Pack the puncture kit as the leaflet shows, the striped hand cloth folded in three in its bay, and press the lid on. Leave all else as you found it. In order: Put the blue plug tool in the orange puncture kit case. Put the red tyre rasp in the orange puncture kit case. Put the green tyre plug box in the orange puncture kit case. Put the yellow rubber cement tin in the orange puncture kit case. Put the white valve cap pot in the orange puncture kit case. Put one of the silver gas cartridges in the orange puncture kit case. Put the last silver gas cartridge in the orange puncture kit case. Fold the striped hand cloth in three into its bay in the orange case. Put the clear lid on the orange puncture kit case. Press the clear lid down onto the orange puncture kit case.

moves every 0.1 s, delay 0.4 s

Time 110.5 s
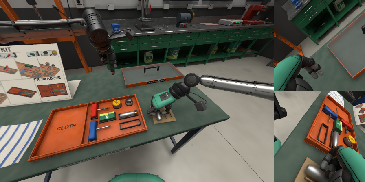C544 R528601312500600499401500488017t517525607i517569608m506543574r490540566l479539559e615536268 L471561354499600500517500401050t515485624i524421625m506421625r490459566l479461560e405512280 E500534

Ri501495500
Rt500502500i500500501
Rt500499499i500499499
Rt500502498i500497498m500500498r500500498l500500498
Rt500504498i501494497m500500497r500500497
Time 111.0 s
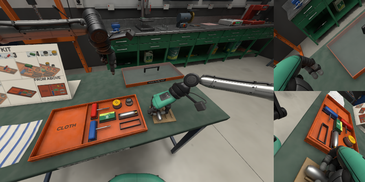C544 R528601312500600499401500488009t517529607i518564608m506543574r490540566l479539559e615536268 L471561354499600500517500401050t515485624i524421625m506421625r490459566l479461560e405512281 E500534

Rm500500497l501500497
Rt501506498i501493498m500500497r500500497
Rm500500497r500500497l501501498
Rm500500497r500500497l501501498
Ri501493497m500500497r500500497l500500498
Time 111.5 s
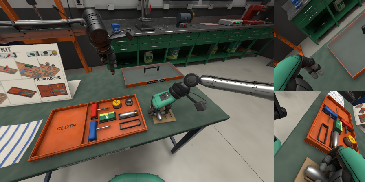C544 R528601312500600499401500488008t517530606i518563607m506543571r490540564l479539558e615536268 L471561354499600500517500401050t515485624i524421625m506421625r490459566l479461560e405512280 E500534

Rm500500497l500500498
R500500500m500500497r500501497l500500498
R501497500
R501492501m500501498l500501498
R501481501r499501498e502490498
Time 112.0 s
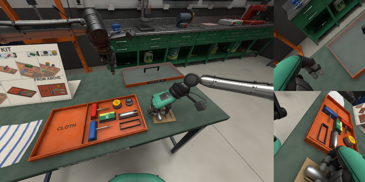C544 R528601312500600500401500488008t517530606i518563608m507543567r490540560l479540554e615536268 L471561354499600500517500401050t515485624i524421625m506421625r490459566l479461560e405512281 E500534

R501472499
R500469499
R500472500m500501499r500502499l500501500
R500483500500500499500
R500493500
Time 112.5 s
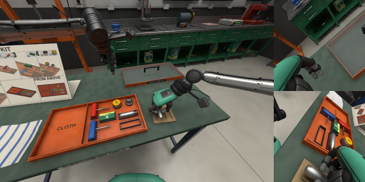C544 R528595312500600500401500488009t518530607i518563608m507544563r490541557l478541551e616534267 L471560354499600500517500401050t515485624i524421625m506421625r490459566l479461560e405512280 E500534

hold
hold
R490500497500511501500
R481501494500522500500
R474502490500529500500e500490499
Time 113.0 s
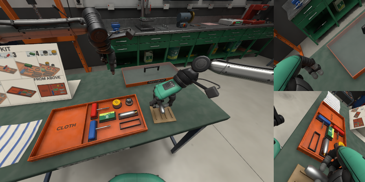C544 R528585312501600500401501488009t518530607i518563608m506545563r490543556l478542551e616531266 L471560354499600500517500401050t515485624i524421625m506421625r490459566l479461560e405512280 E500534

R471502489500533500500
R470501489500534500500
R471501489501533500500
R471501490501533501500
R471502489501534501500
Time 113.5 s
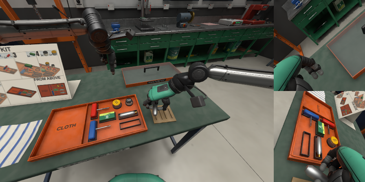C544 R520587309501600499402501521009t518530607i518563608m506545563r490543556l478542551e616529266 L471561354499600500517500401050t515485624i524421625m506421625r490459566l479461560e405512281 E500534

R470501489501535500500e459495536
R469500489501535500500e450492538
R470506490501533500500
R473514491501529500500
R483520493500518500500
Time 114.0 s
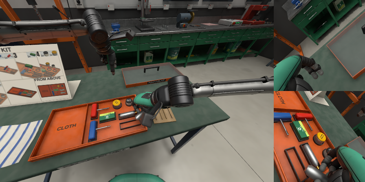C544 R504588304500600498432501574009t518530607i518563608m506545563r490543556l478542551e607525276 L471561355499600500517500401050t515485624i524421625m506421625r490459566l479461560e405512281 E500534

R493521497500508500500
R500515499
R501506499
hold
hold
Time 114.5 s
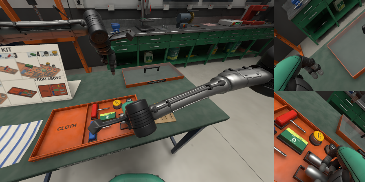C544 R492595300499600499474501596009t518530607i518563608m506545563r490543556l478542551e582526293 L471561355499600500517500401050t515485624i524421625m506421625r490459566l479461560e405512281 E500534

R498501500500499503500
R497502499500499506500e506502498
R499505499499500506500
R500507499499500505500
R500506499499500503500t499505497i501493496
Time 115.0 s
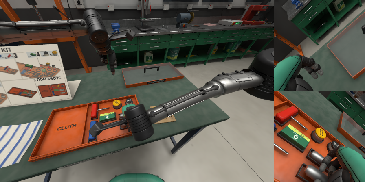C544 R492597300499600499474500597009t518530607i518563608m506545563r490543556l478542551e580529294 L471561355499600500517500401050t515485624i524421625m506421625r490459566l479461560e405512281 E500534

R500504500
R501505500
R503504501501500498500
R502504500502500495500
R501503499502500494500
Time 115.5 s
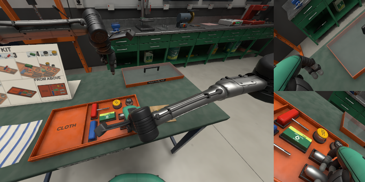C544 R491599299491600498474500597009t518530607i518563608m506545563r490543556l478542551e583531292 L471561354499600500517500401050t515485624i524421625m506421625r490459566l479461560e405512281 E500534

R500503498502500496500
hold
R501503499
hold
Rt499503498i501494497
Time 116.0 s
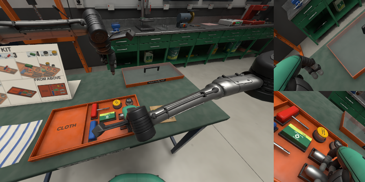C544 R491600300497600499474500597009t518530606i518563608m506545563r490543556l478542551e581530293 L471561354499600500517500401050t515485624i524421625m506421625r490459566l479461560e405512280 E500534

Rt500501499i501498499
Rt500499500i500501500
Rt500498500
Rt499497500i499502500
Rt499496501i499503500
